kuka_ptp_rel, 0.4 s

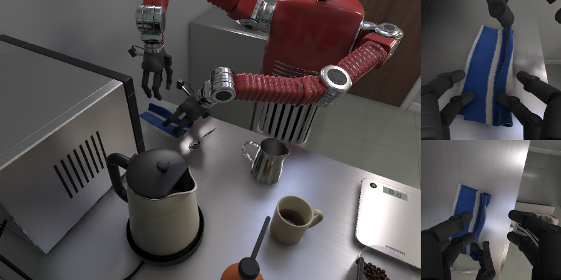R joints -37 132 36 91 -60 76 15, 540 -386 85, 0 0 -100, -99 -15 0, 51, tips 19 -33 146, 18 33 146, -18 33 146, -18 -33 147. L joints 87 -15 -73 45 -89 62 -125, 586 -290 26, 4 -65 -76, -100 -3 -2, 73, tips 18 45 147, 18 -45 147, -18 -34 147, -18 16 145. Torso joints 353. Camera 1174 105 609, -66 -30 -69, -45 89 4

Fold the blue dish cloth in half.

R: PTP_REL {A1 0.21, A2 -0.06, A3 -0.03, A4 0.28, A5 -0.06, A6 0.01, A7 0.19}
R: GRIP(50.7)
L: PTP_REL {A1 1.09, A2 0.39, A3 0.38, A4 0.87, A5 0.30, A6 0.79, A7 0.89}
L: GRIP(73.7)
L: SET_middle({middle_x 0.0, middle_y -3.2, middle_z -2.1})
